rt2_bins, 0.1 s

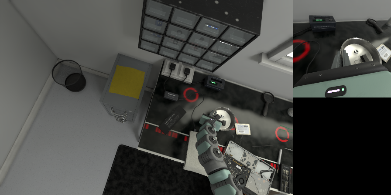R 603 -154 782, 69 -39 -61, -21 -92 34, 7. Base. Camera 289 314 1719, 28 -3 -96, 28 -95 12

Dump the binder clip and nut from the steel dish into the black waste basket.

0 128 128 134 128 128 128 255 128 128 128
